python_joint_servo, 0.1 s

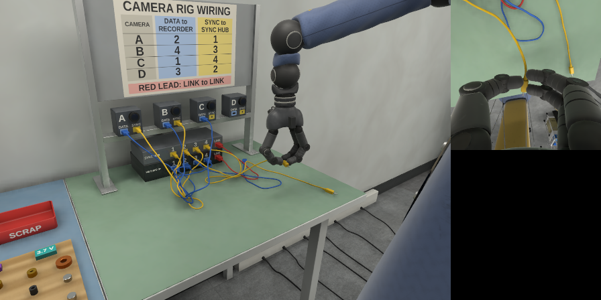R joints 108 43 -119 116 -73 8 -97, 659 -256 920, -8 -3 -100, -23 -97 5, 4, tips 0 -16 159, 15 9 159, -15 12 160. Torso joints 705. Base. Camera 63 336 1296, 78 -50 -38, -53 -85 2
arm.servo_j([1.879, 0.752, -2.072, 2.019, -1.277, 0.136, -1.686])
arm.gripper.move(0.004)
arm.move_thumb(0.000, -0.016, 0.159)
arm.move_index(0.015, 0.009, 0.159)
arm.move_middle(-0.015, 0.012, 0.160)
torso.move(0.705)
base.move(0.000, 0.000, 0.000)

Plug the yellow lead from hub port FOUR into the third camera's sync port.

arm.servo_j([1.920, 0.714, -2.094, 1.961, -1.268, 0.214, -1.346])
arm.gripper.move(0.000)
arm.move_thumb(0.000, 0.000, 0.148)
arm.move_index(0.015, -0.001, 0.153)
arm.move_middle(-0.015, -0.002, 0.153)
